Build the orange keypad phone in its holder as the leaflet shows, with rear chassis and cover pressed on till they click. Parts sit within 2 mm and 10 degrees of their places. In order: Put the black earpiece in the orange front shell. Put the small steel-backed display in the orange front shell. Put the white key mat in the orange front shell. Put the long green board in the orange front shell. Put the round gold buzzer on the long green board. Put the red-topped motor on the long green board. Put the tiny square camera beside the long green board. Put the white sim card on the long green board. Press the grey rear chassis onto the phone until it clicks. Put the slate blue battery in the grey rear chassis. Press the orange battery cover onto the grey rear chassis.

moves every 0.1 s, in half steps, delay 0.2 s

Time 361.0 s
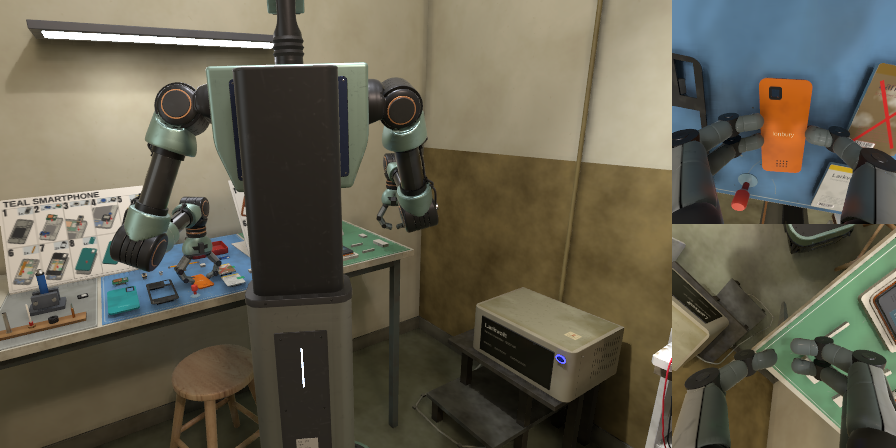C516 R548610596500600501401500513013t500485630i512514630m488515631e555576520 L391633542497600497578505562040t500529630i512473630m488472631e388577466

hold
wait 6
L500494498
L502488498
L502484498
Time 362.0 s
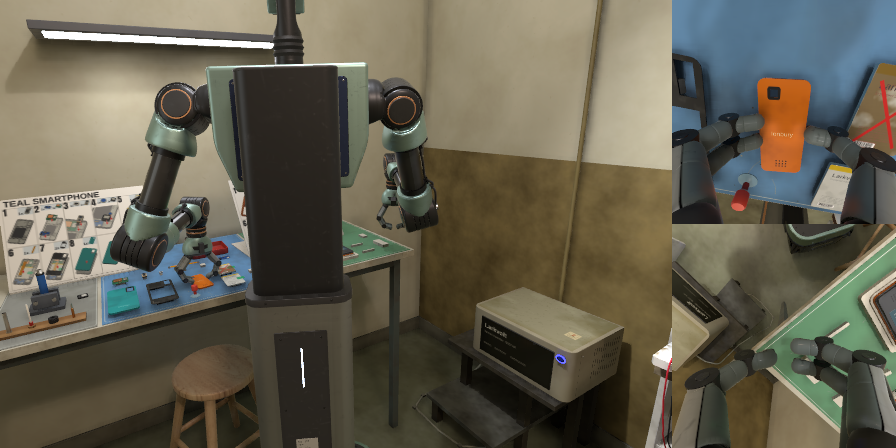C516 R548610596500600501401500513013t500485630i512514630m488515631e555576520 L391633542497600497578505562039t500528629i512473630m488471631e388577466

L500480498
L498478498
L500478498t500499500i500500501
L500482498
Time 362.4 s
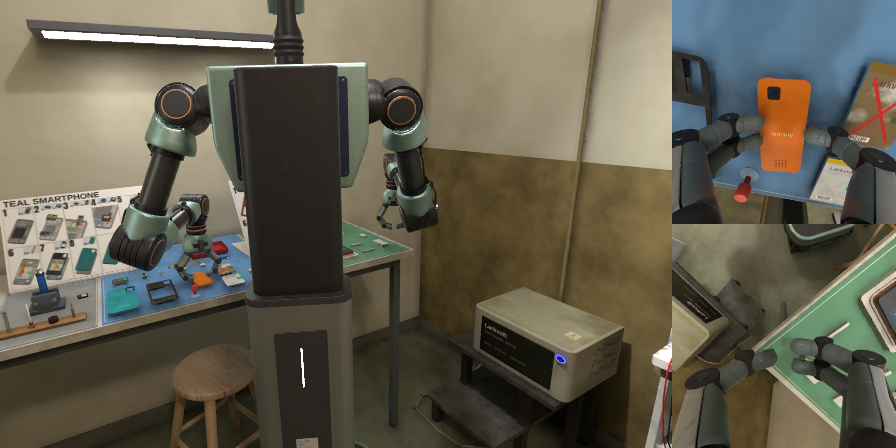C516 R548610596500600501401500513013t500485630i512514630m488515631e555576520 L391630542497600497578505562039t500528629i512473630m488471631e387577466

L500484498
L500486498
L501490496
L502494498
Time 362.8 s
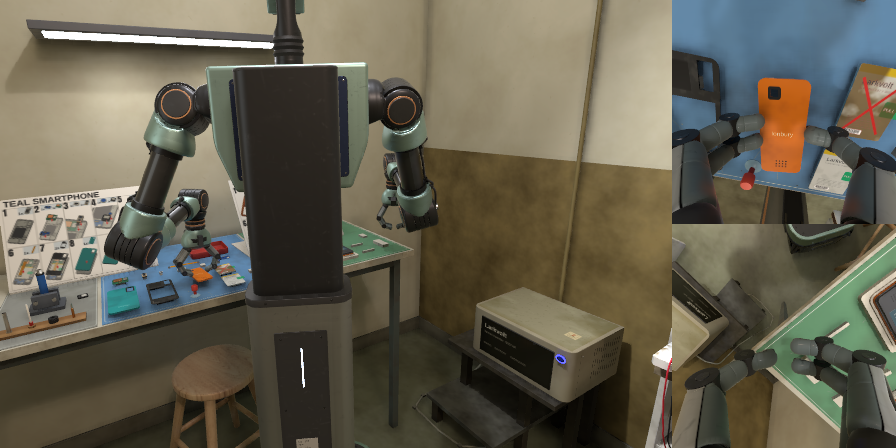C516 R548610596500600501401500513013t500485630i512514630m488515631e555576520 L391627542497600497578505562039t500529629i512474630m488471631e385576466

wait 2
L500498498
hold
B500500494
B501501484
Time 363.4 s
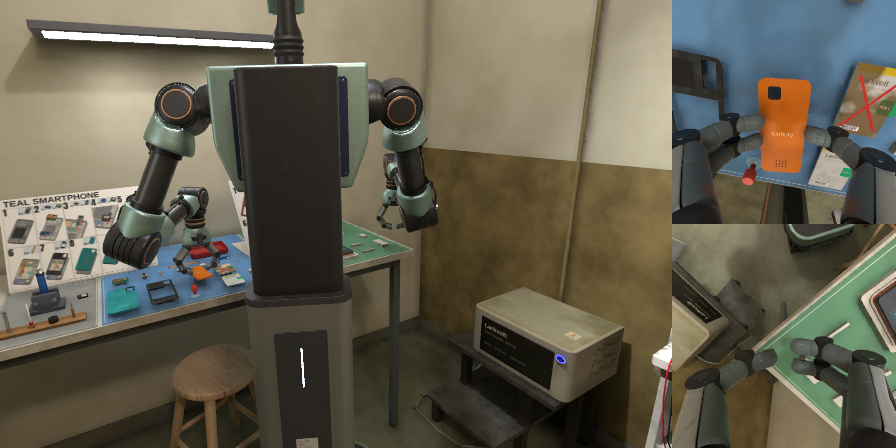C516 R548610596500600501401500513013t500485630i512514630m488515631e555576520 L391625542497600497578505562039t500529630i512474630m488471631e384576466

B501501471
B501501460
B502501449
B502502440
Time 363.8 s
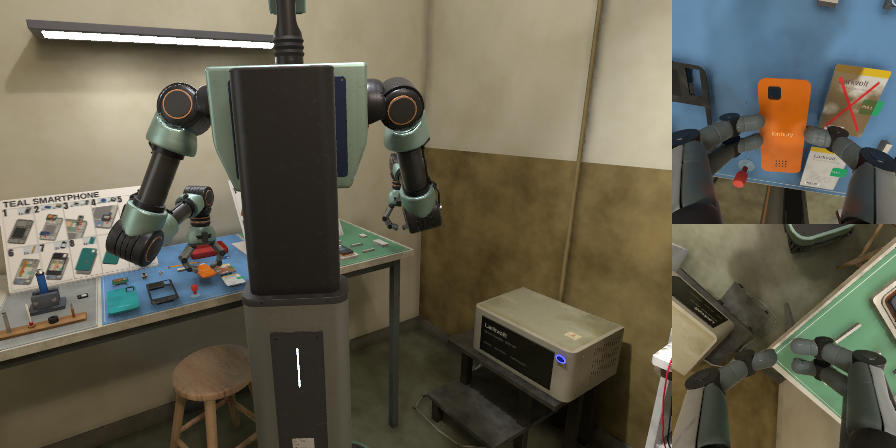C516 R555610592500600501402500518013t500485630i512514630m488515631e557576517 L395625547497600497582505558039t500529630i512474630m488471631e384576470

B502503431
B502503425
L500498498502500500500 B503503420
B504502417
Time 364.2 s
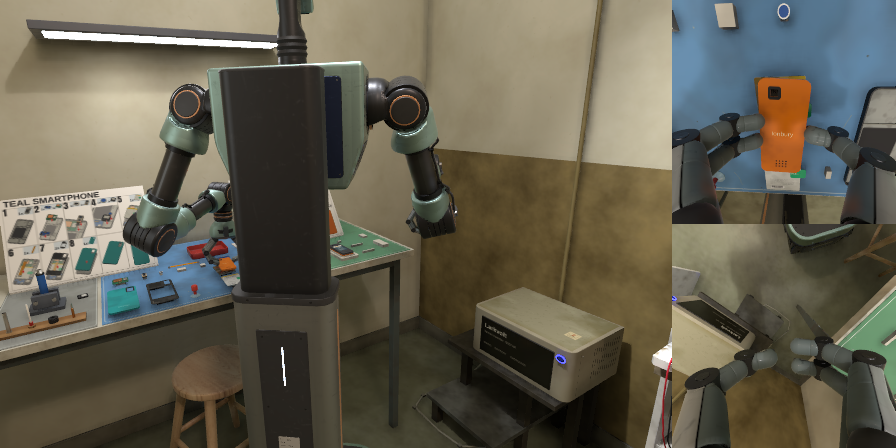C516 R575610578500600501406500535013t500485630i512514630m488515631e564576504 L410625561496600498590505543039t500529630i512474630m488471631e385576486

B503502418
B503503417
B503503421
L497498496 B503503426
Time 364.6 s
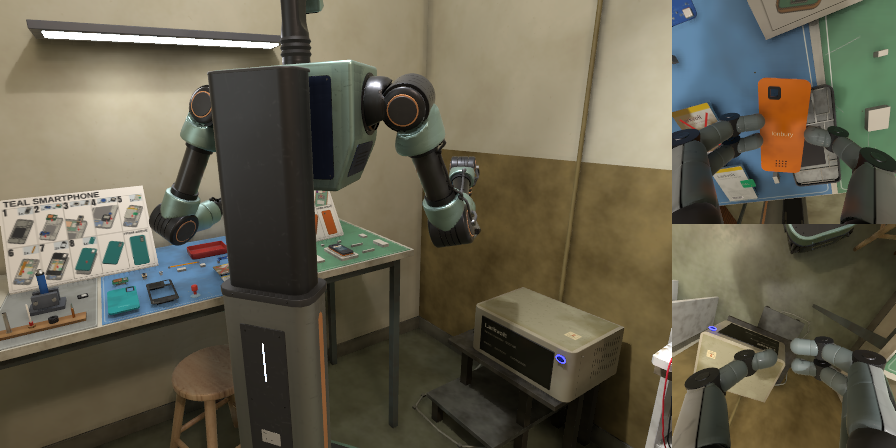C516 R597610553500600501417500556013t500485630i512514630m488515631e569576484 L432625576496600499598504520039t500529630i512474630m488471631e391575509

B502502433
B502502441
B502501451
B501501462
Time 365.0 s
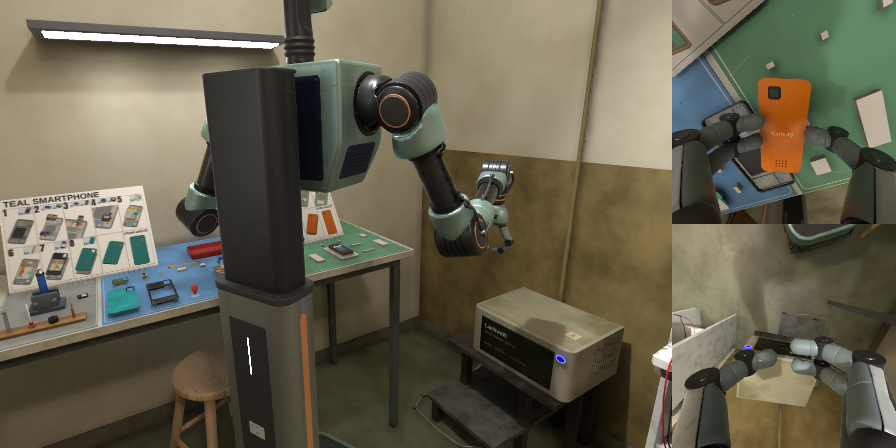C516 R610610531500600501429500571013t500485630i512514630m488515631e569576466 L452625583496600500600504502039t500529630i512474630m488471631e400575527

B501501473
B501501484
hold
hold
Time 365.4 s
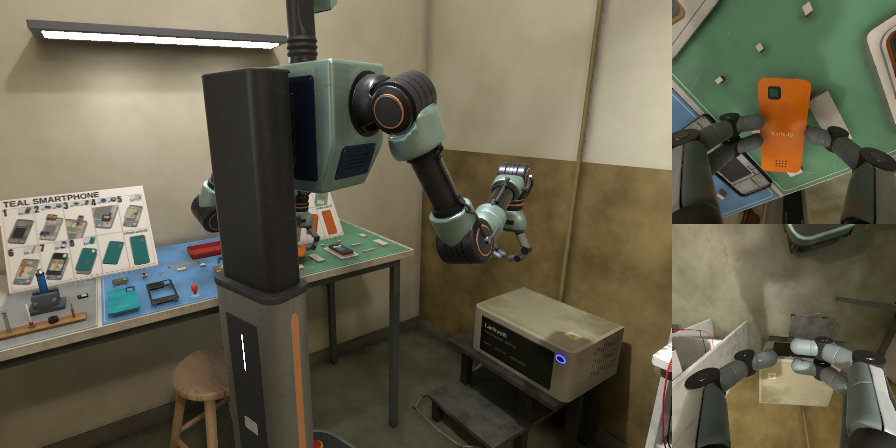C516 R616610515500600501438500579013t500485630i512514630m488515631e568576456 L466625586496600501599504490039t500529630i512474630m488471631e407575537

hold
hold
L504498497500494500500
L510498497500486500500
L516500498500476500500
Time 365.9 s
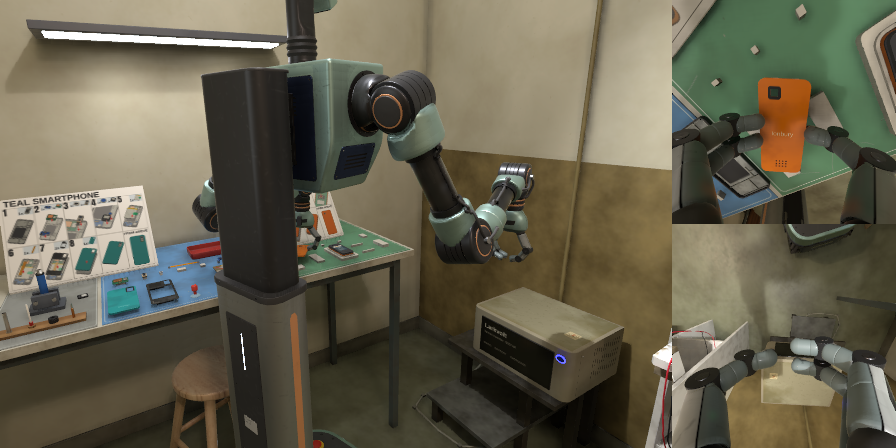C516 R616610514501600501439500579013t500485630i512514630m488515631e568576455 L466625586496600501599504489039t500529630i512474630m488471631e408575538

L518500497502470500500
L519500495500470500500
L519502495500468500500
L520504497500468500500
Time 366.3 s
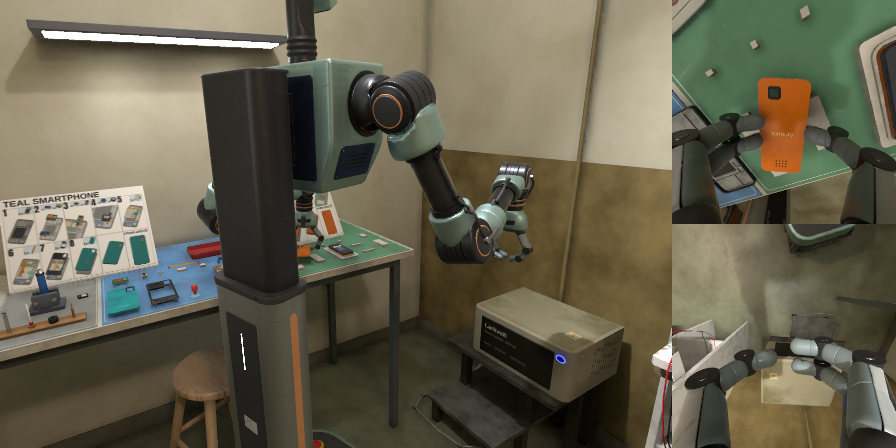C516 R616610514501600501439500579013t500485630i512514630m488515631e568576455 L469625586496600500600504501039t500529630i512474630m488471631e412578536

L518504497502468500500
L518506497502470500500
L517510495500470500500
L514512496500472500500
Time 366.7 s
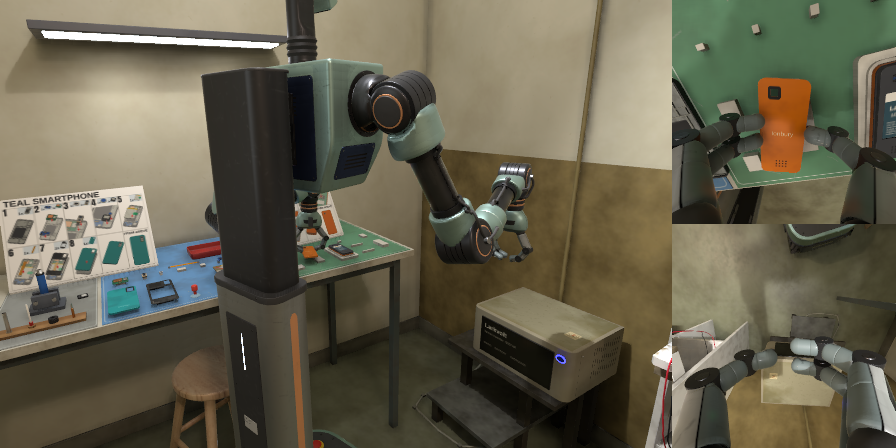C516 R616610514501600501439500579013t500485630i512514630m488515631e568576455 L474626586496600499596504526039t500529630i512474630m488471631e419580534

L510512497500476500500
L506510497502482500500
L504506497502488498500
L502502498
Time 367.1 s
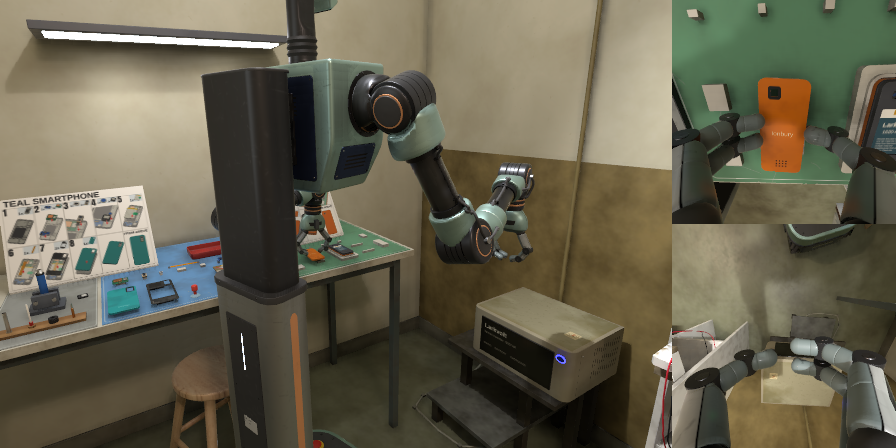C516 R616610514501600501439500579013t500485630i512514630m488515631e568576455 L477628585496600499590504543039t500529630i512474630m488471631e423582532

L500500498500498500500
hold
hold
hold
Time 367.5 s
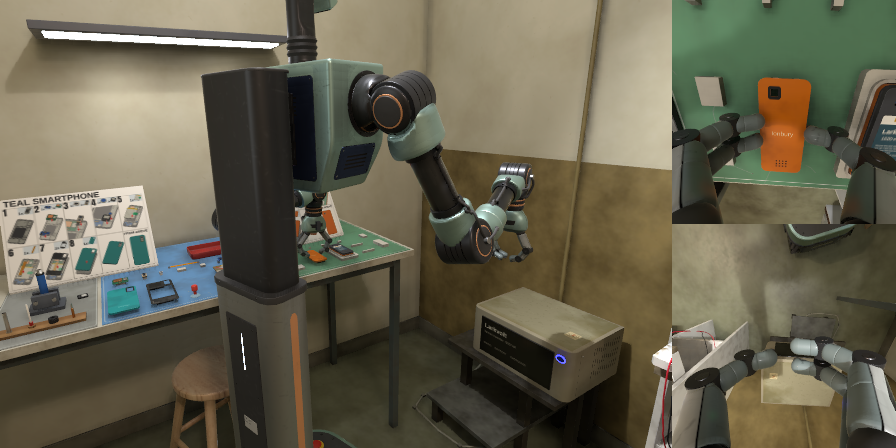C516 R616610514501600501439500579013t500485630i512514630m488515631e568576455 L478630585497600499587503549039t500529630i512474630m488471631e424582531

L498500500
L498502500
L500504500
hold
L502504498
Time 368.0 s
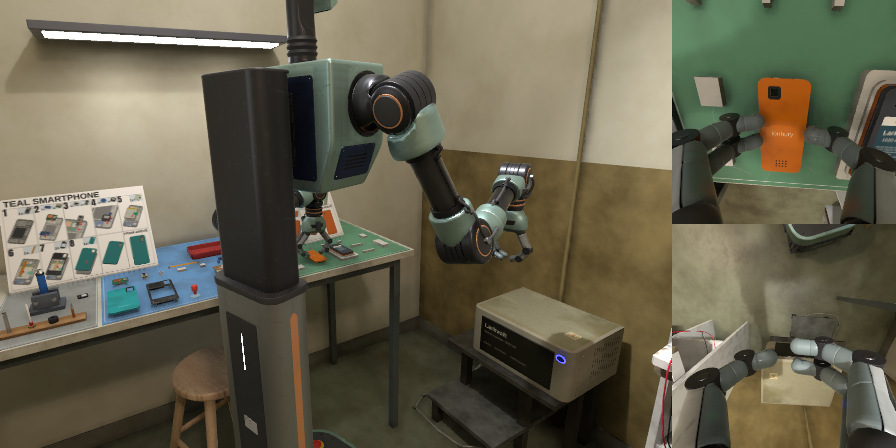C516 R616610514501600501439500579013t500485630i512514630m488515631e568576455 L478630585496600499587504550039t500529630i512474630m488471631e424582531

L502504498500498500500
hold
hold
hold
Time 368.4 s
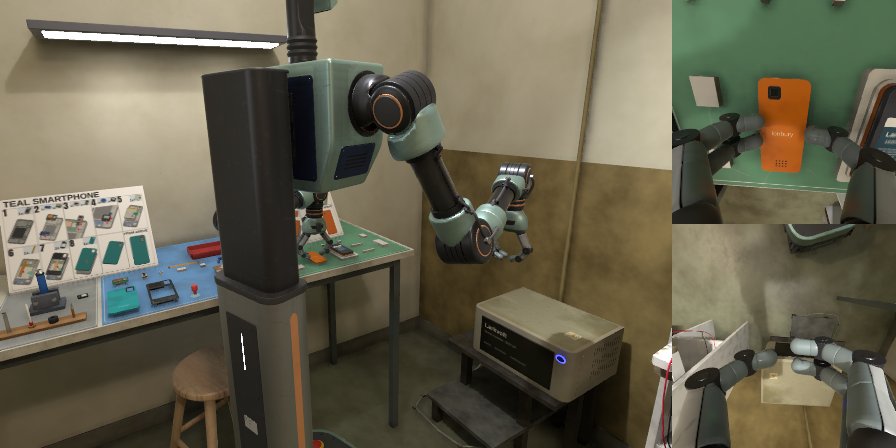C516 R616610514501600501439500579013t500485630i512514630m488515631e568576455 L479631585496600499587504550039t500529630i512474630m488471631e425582531

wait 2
Lm500502499
Lt500501500i500497501m500500499
Lt500503500i500495501m500498500
Lt500504500m500497500
Li500495501
Li500496500m500498499
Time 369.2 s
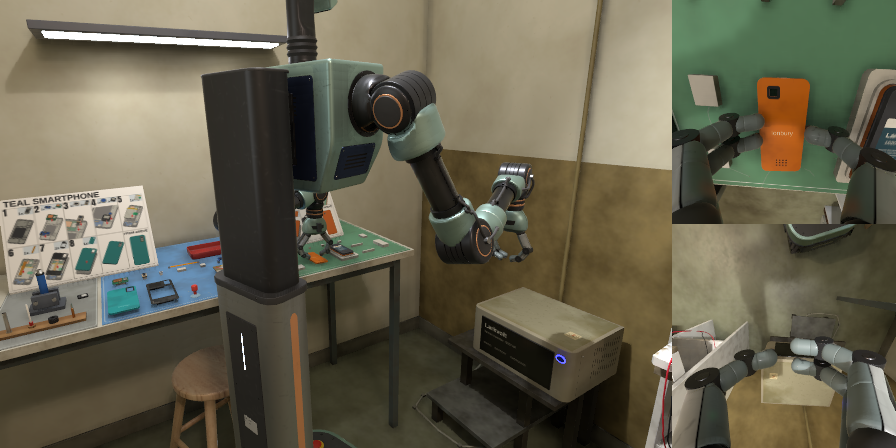C516 R616610514501600501439500579013t500485630i512514630m488515631e568576455 L479631585496600499586504550040t500529630i512473630m488471631e425582531

L498500498i500496500
Li500496501
hold
hold
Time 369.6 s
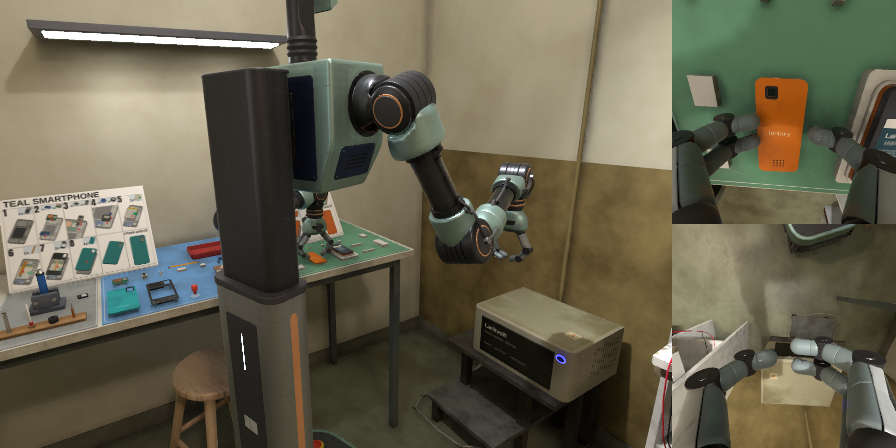C516 R616610514501600501439500579013t500485630i512514630m488515631e568576455 L479632585496600499586504550047t500532630i512469630m488469631e425582531

hold
L495498497
Li500497502
L495498497m500499500
Li500501500
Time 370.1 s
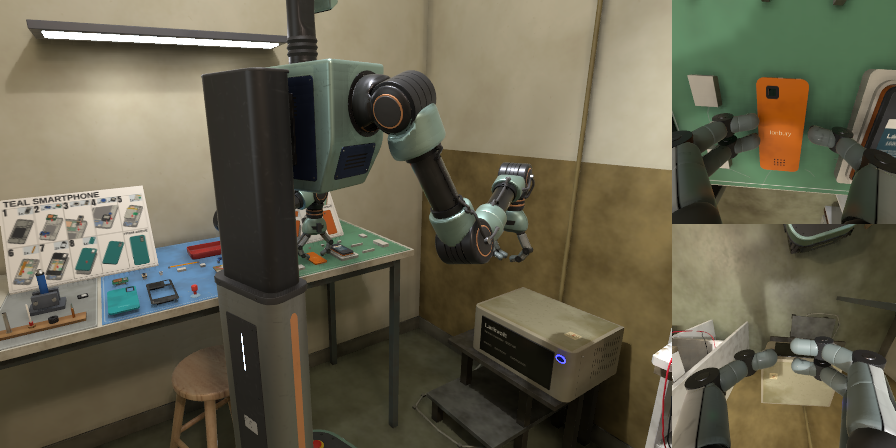C516 R616610514501600501439500579013t500485630i512514630m488515631e568576455 L479632585496600499586504550048t500533630i512467631m488468630e425582531

L498498498i500502499m500501500
hold
hold
Li500501500
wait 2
L499502496
L499504496500500498500
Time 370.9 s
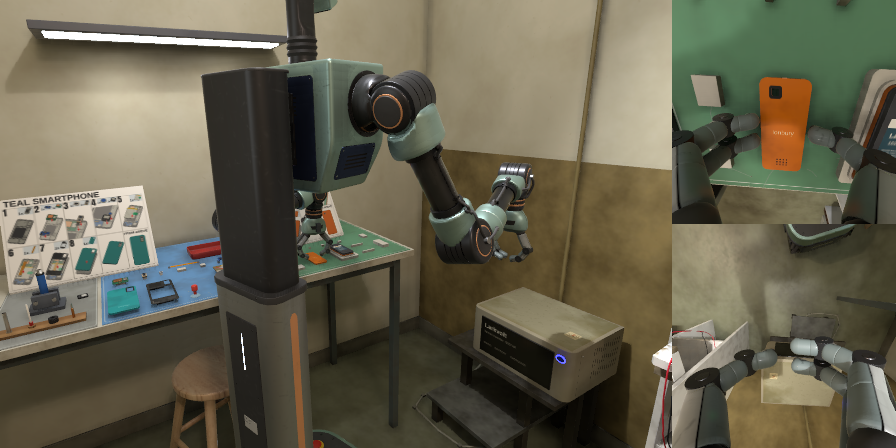C516 R616610514501600501439500579013t500485630i512514630m488515631e568576455 L478632585496600499586504550047t500533630i512468631m488469630e424582531

L499504494501498496500
L499502494501498496500
hold
L500500498
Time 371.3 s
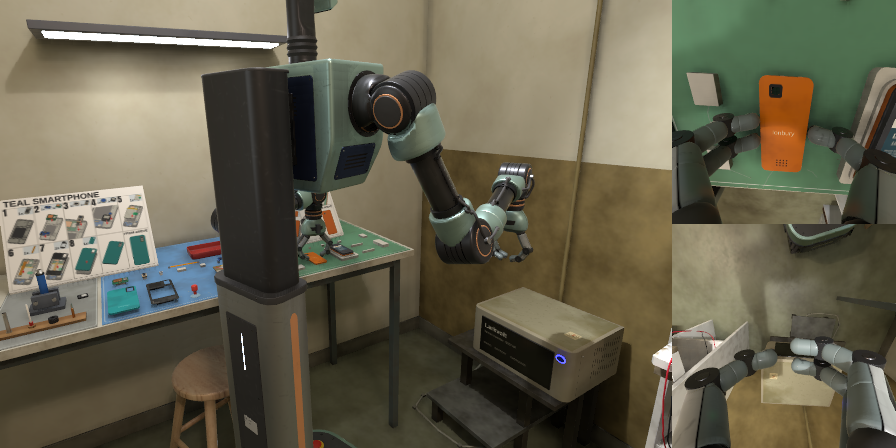C516 R616610514501600501439500579013t500485630i512514630m488515631e568576455 L478632584498600499586502551047t500533630i512468631m488469630e423582530

hold
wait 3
L500500498
L500502500
L500502500
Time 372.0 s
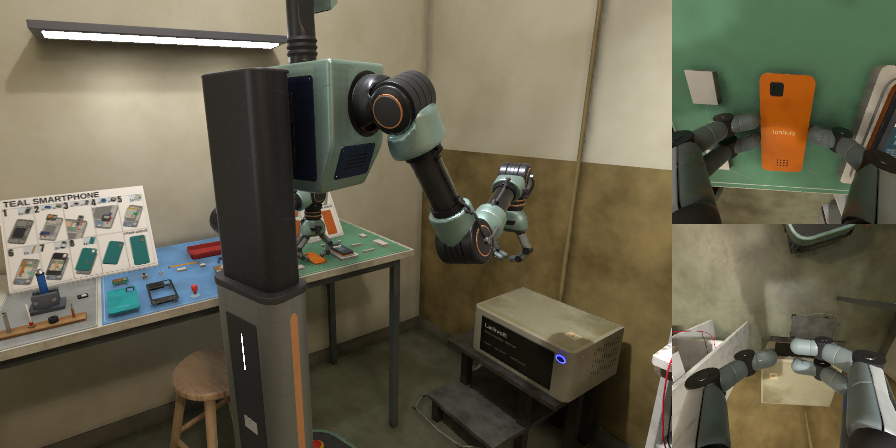C516 R616610514501600501439500579013t500485630i512514630m488515631e568576455 L478633584498600499586502551047t500533630i512468631m488469630e423582529

hold
hold
hold
hold
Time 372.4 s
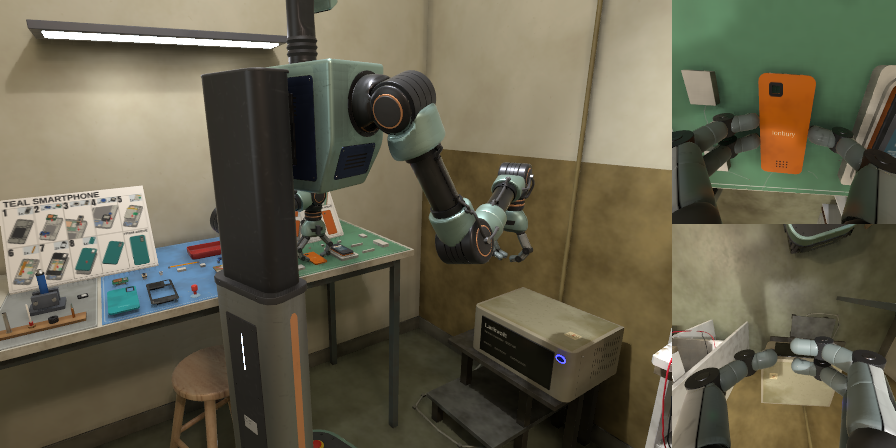C516 R616610514501600501439500579013t500485630i512514630m488515631e568576455 L479633584498600499586502551047t500533630i512468631m488469630e423582529

hold
L498500498
hold
L496500499
hold
L498500500502500498500
L498500498501500496500
L498500498
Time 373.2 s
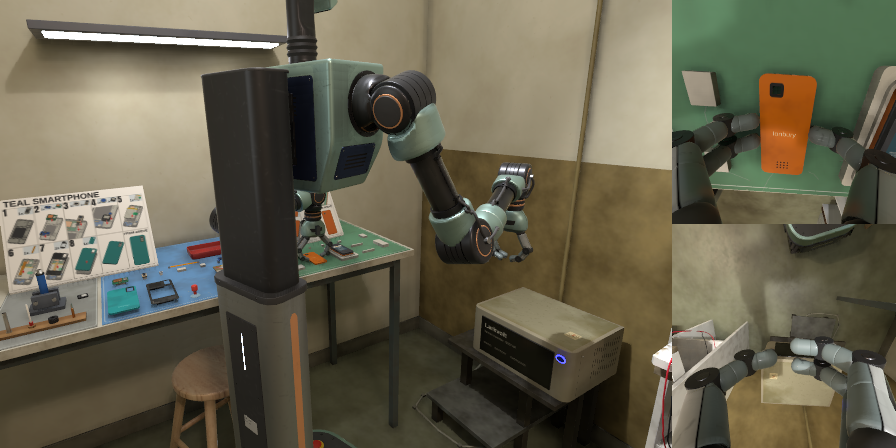C516 R616610514501600501439500579013t500485630i512514630m488515631e568576455 L478633584499600499586502551047t500533630i512468631m488469630e423582529

hold
hold
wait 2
Li500501500
Lt500499500i500502499m500502500
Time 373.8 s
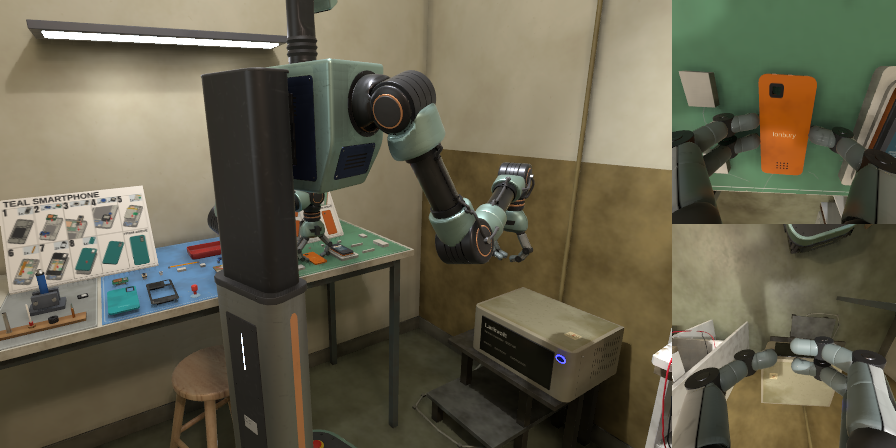C516 R616610514501600501439500579013t500485630i512514630m488515631e568576455 L478634584500600500586500551047t500533630i512468631m488469630e421581529

hold
hold
Lt500498500i500501500
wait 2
L500496498
L500492498
L500490500t500499499
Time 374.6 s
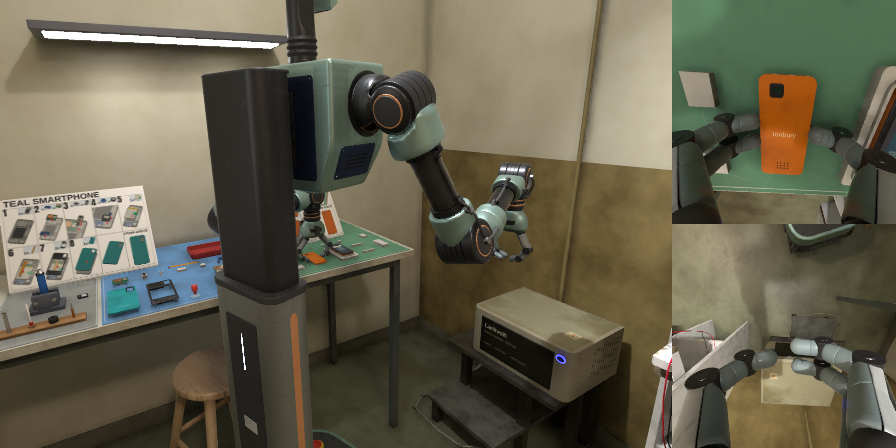C516 R616610514501600501439500579013t500485630i512514630m488515631e568576455 L478634584500600500586500551046t500532630i512469630m488470630e421581529

L500488500
L502486500
L502484500
L502482502t500497500i500503500m500503500
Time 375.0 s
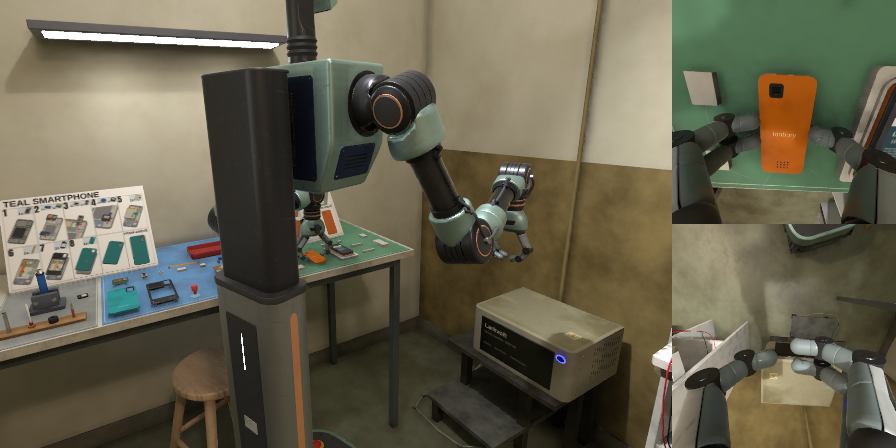C516 R616610514501600501439500579013t500485630i512514630m488515631e568576455 L478633584500600500586500551046t500532630i512469630m488470630e421581530

L503482504
L505482503
L502486500
hold
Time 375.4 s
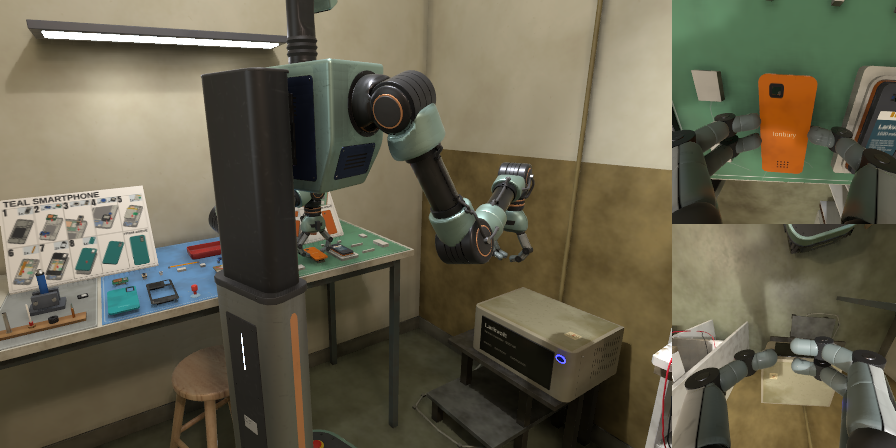C516 R616610514501600501439500579013t500485630i512514630m488515631e568576455 L479629585500600500586500551045t500532630i512470630m488470631e422581531

L498498498
hold
hold
L511498504
L522496509498500502500
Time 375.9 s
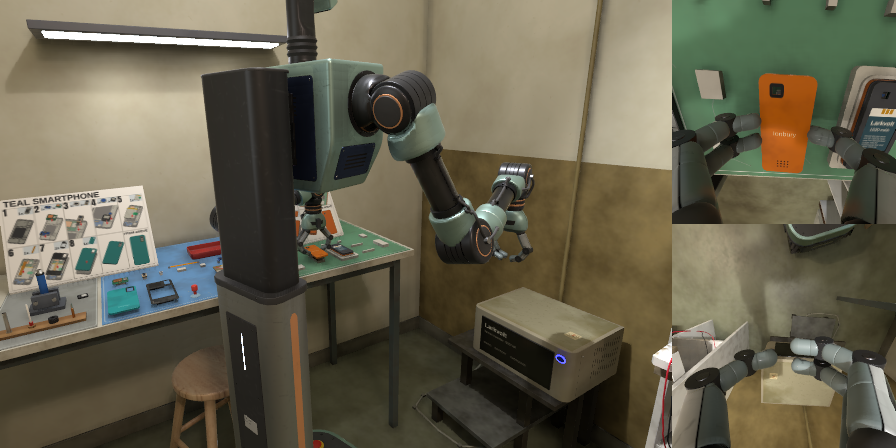C516 R616610514501600501439500579013t500485630i512514630m488515631e568576455 L480627585500600500586500551045t500532630i512470631m488470631e422581532

L535492517
L544492524496500503500
L548494525
L548498523496500501500
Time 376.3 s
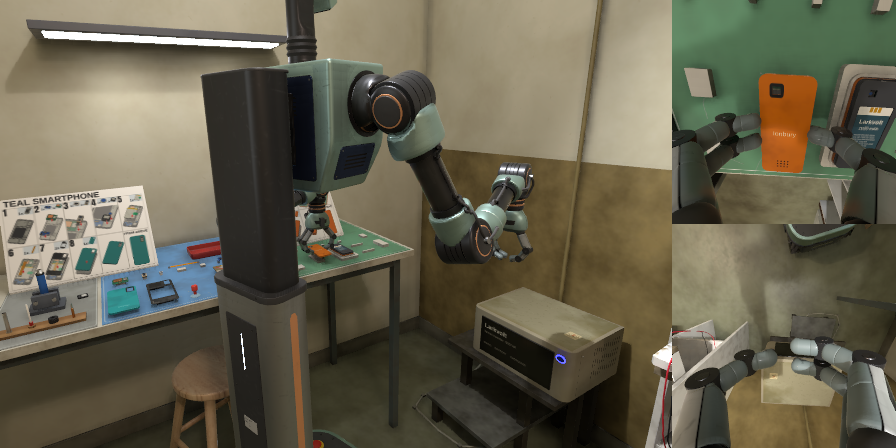C516 R616610514501600501439500579013t500485630i512514630m488515631e568576455 L482627586499600499586501551045t500532630i512470631m488470631e428583533

L546500523
L542500526498500500500
L538498524498500500500
L534496521498502500500
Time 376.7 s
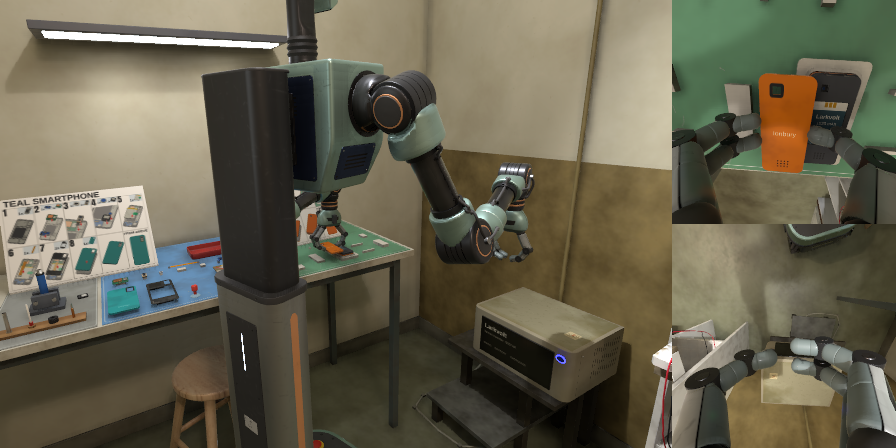C516 R616610514501600501439500579013t500485630i512514630m488515631e568576455 L494627592498600496586503551045t500532630i512470631m488470631e442583538

L524498514
L518500509500500500500
L511504504
L507508503
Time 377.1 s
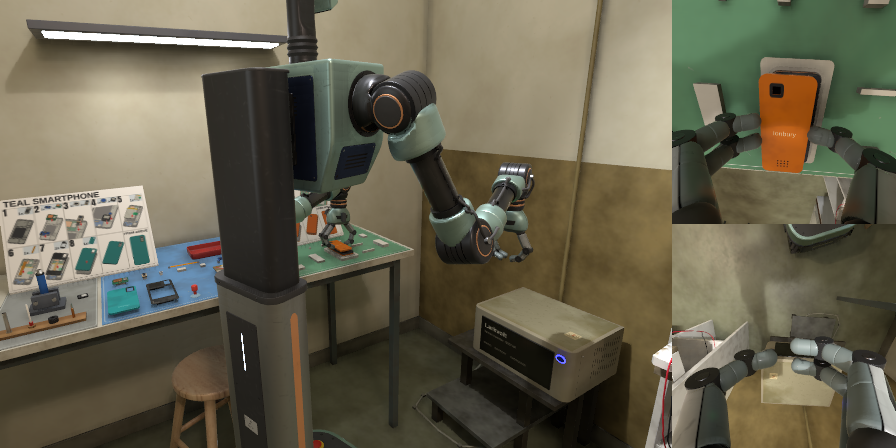C516 R616610514501600501439500579013t500485630i512514630m488515631e568576455 L501627597498600494586505550045t500532630i512470631m488470631e450582542

hold
hold
hold
L496502499
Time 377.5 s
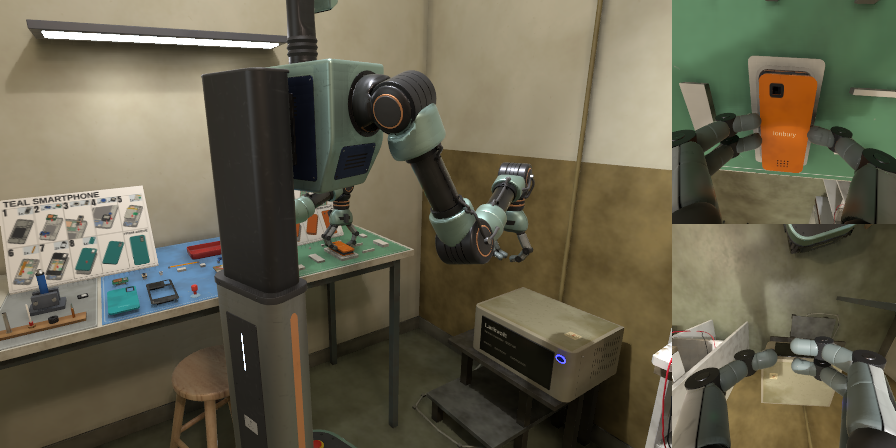C516 R616610514501600501439500579013t500485630i512514630m488515631e568576455 L503628598498600494586505550045t500532630i512470631m488470631e452581543

L493504497
L493506497
L494504499498498500500
hold
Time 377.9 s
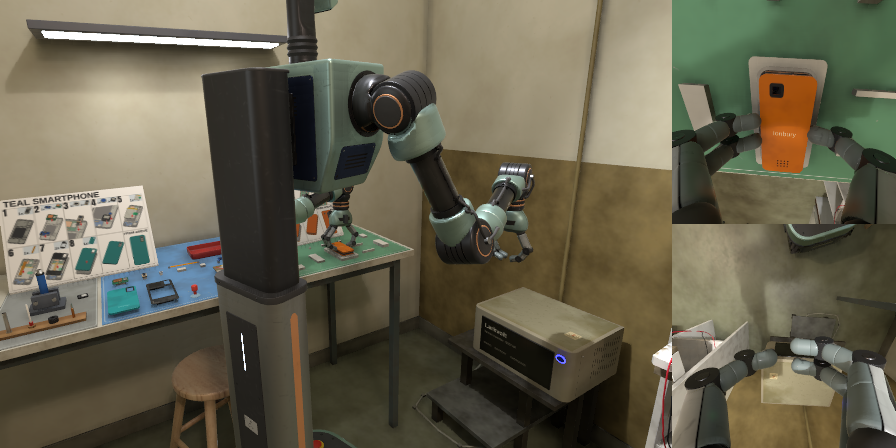C516 R616610514501600501439500579013t500485630i512514630m488515631e568576455 L502629598498600494586505550045t500532630i512470631m488470631e451582542

L498498498500500500500
hold
L498498498
hold
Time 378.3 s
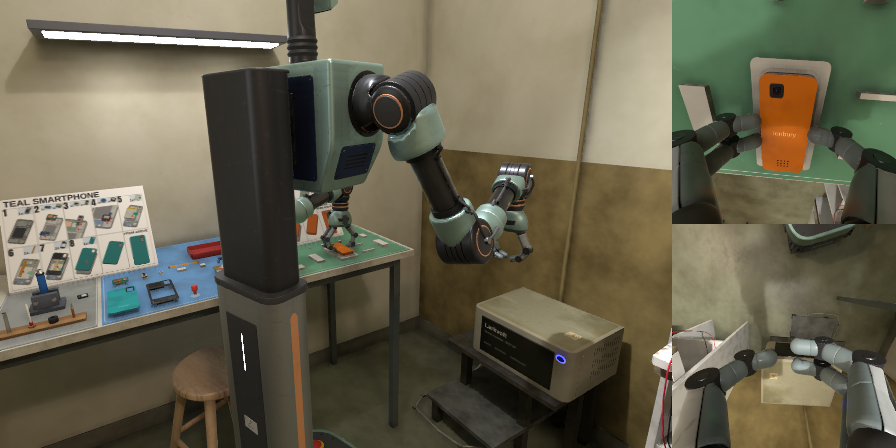C516 R616610514501600501439500579013t500485630i512514630m488515631e568576455 L502629598498600494586505551045t500532630i512470631m488470631e451582543

hold
L498500500
hold
L498500498498500500500
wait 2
L498500498
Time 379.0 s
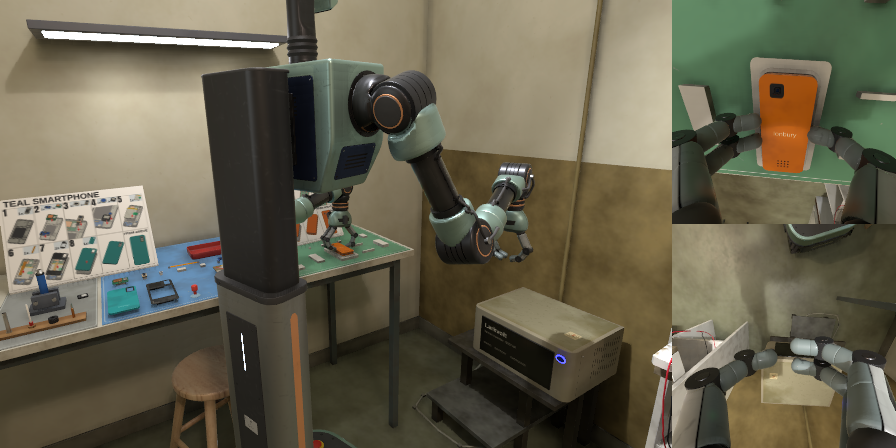C516 R616610514501600501439500579013t500485630i512514630m488515631e568576455 L502629598497600493586506551045t500532630i512470631m488471631e451581543

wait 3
L500502498t500496499m500503499
Lt500495498i500504499m500504498
hold
L498502498
